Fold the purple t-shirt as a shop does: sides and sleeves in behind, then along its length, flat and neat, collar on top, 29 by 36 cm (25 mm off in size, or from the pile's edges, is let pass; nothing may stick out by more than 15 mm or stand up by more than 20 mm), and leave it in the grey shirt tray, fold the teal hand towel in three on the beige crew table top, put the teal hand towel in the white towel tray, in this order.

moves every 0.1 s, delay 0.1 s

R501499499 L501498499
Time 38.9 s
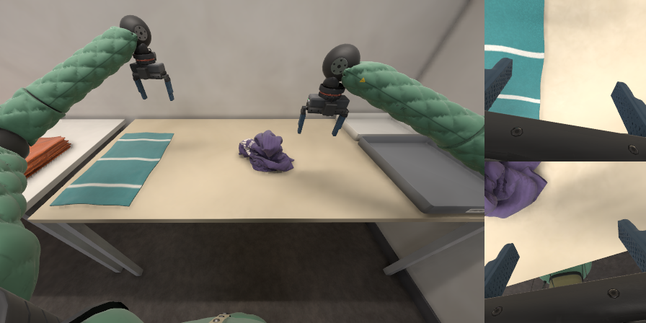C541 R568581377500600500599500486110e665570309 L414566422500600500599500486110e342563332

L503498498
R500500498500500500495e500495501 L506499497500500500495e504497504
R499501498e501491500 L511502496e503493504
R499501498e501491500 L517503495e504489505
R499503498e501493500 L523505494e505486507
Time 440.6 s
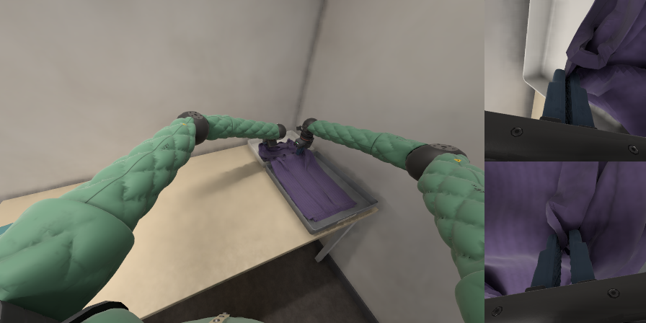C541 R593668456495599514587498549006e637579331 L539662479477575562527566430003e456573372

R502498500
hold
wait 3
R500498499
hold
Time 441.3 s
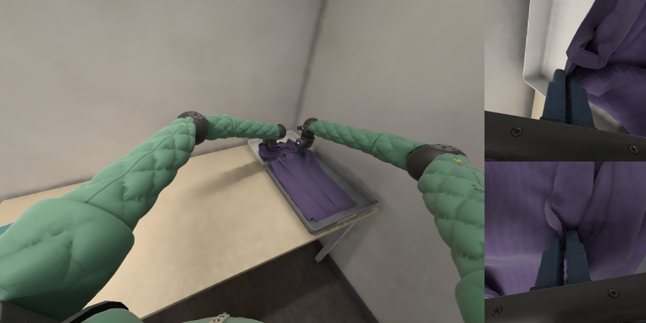C541 R594668456495599514587498549006e637580331 L539662479477575562527566430003e456573372

hold
hold
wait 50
R497493498500500501500
R495487498500500503500
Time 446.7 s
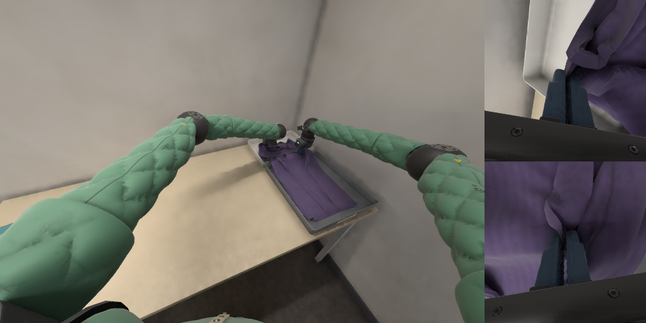C541 R594668456494599514587498549005e637580331 L539662479477575562527566430003e456573372

R493480497500500505500
R491476495500500507500
R489475495500500509500
R488478495499501510500
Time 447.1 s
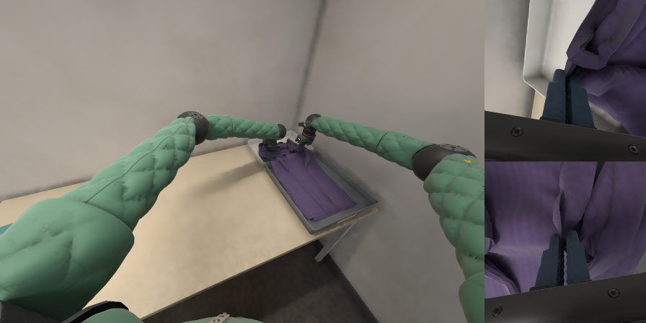C541 R591660455486598514587505549005e639578329 L539662479477575562527566430003e456573371

R487483495498501510500e492507504
R485487494498500511500e492508504
R483488493497500512500
R482489492497501514500
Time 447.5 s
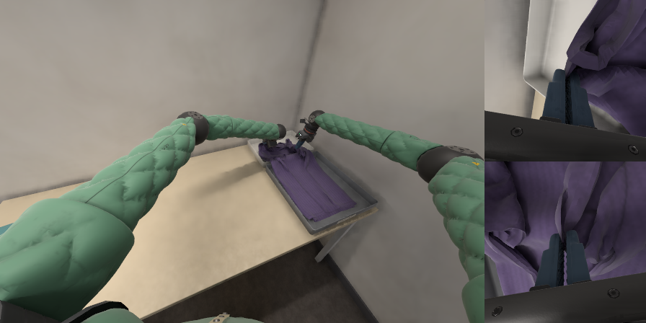C541 R586654453472595512585519548005e642579327 L539662479477575562527566430003e456573372

R480489493496501514500
R481490493496501514500
R481490494497500513500
R485492494498500511500
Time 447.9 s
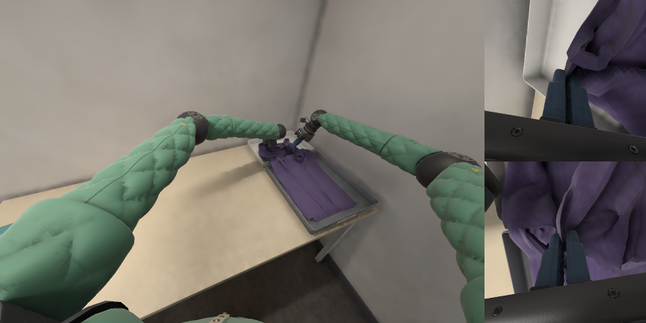C541 R578650451454588507580539545005e642583326 L539662479477575562527566430003e456573372

R488493495498500508500
R492496496498500506500
R495497498
hold
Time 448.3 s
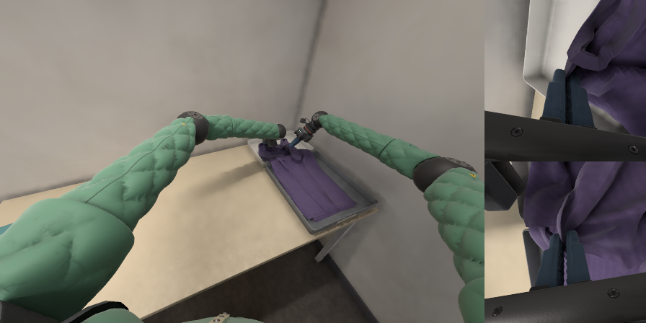C541 R574649449444583505576548544005e643587325 L539662479477575562527566430003e456573372

hold
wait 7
R501497499501500499500
R504497500501500497500
R509496502502500495500
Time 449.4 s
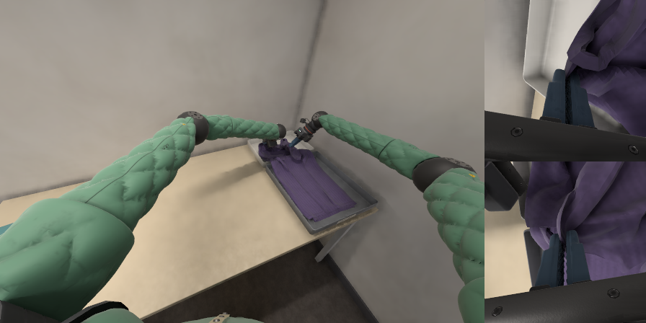C541 R574649449444583505576548545005e643587325 L539662479477575562527566430003e456573372

R513495503503500493500e492493507
R517495504504500491500e493491507
R517494504504500491500e492492509
R516495503503500491500
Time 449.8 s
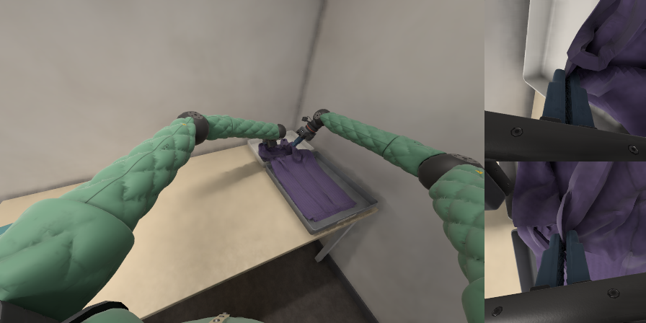C541 R580648451452588508580539546005e644583325 L539662479477575562527566430003e456573372

R516497503503500491500
R515498503503500492500
R514499503503500493500
R512501502502500494500
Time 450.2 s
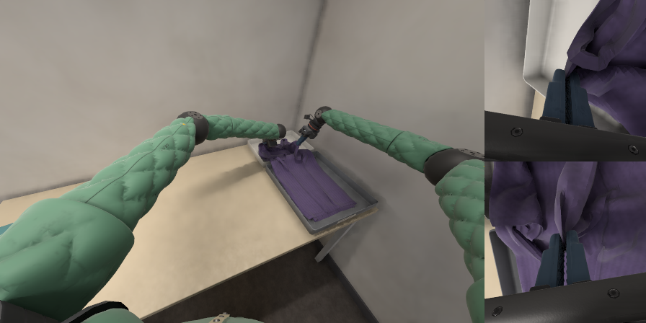C541 R587647453463592512583527548005e645579325 L539662479477575562527566430003e456573372

R512503501502500494500
R511504501502501494500
R512504501503501494500
R511505501502500494500
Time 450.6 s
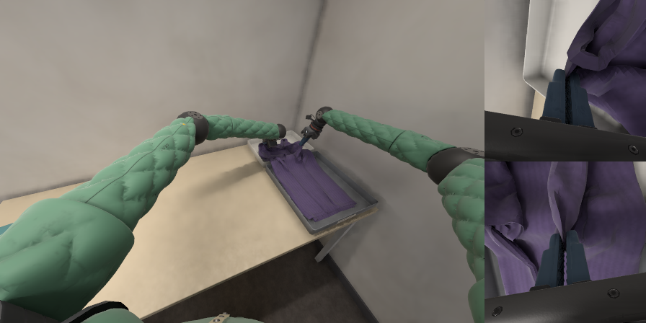C541 R592649454471594515586519548005e646577324 L539662479477575562527566430003e456573372

R512506501502500495500
R512507501502500495500e489504508
R513509501502500495500e489504508
R513512502502500494500
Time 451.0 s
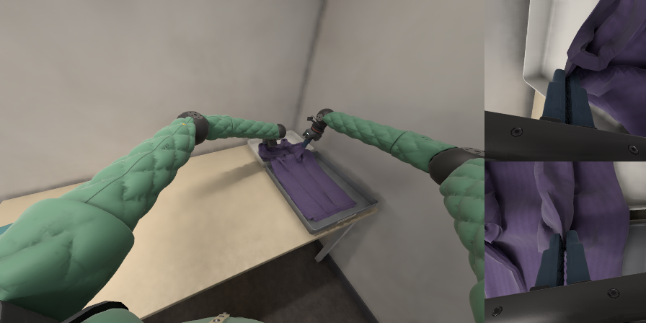C541 R598652455478596518587511548005e647577324 L539662479477575562527566430003e456573372

R514518501502500494500
R513519501502500495500
R511518501502500496503
R507511500
